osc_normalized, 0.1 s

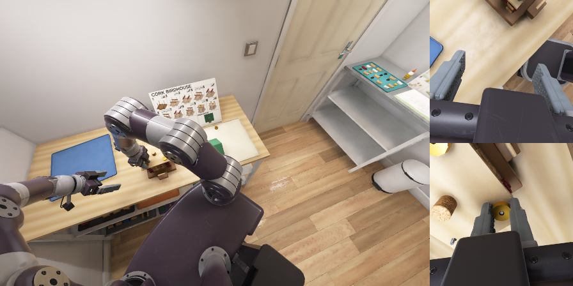R 477 -93 130, 0 0 -100, -53 85 0, 25. L 491 61 209, 2 -48 -88, -100 -4 0, 94. Base. Head -52 59. Camera -14 -54 888, 32 -41 -85, -79 -61 0

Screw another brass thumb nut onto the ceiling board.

[0.005, 0.004, 0.000, 0.000, 0.000, -0.050, 0.68, 0.000, 0.000, 0.000, 0.000, 0.000, 0.000, -1.00, 0.000, 0.000, 0.000, 0.000, 0.000]
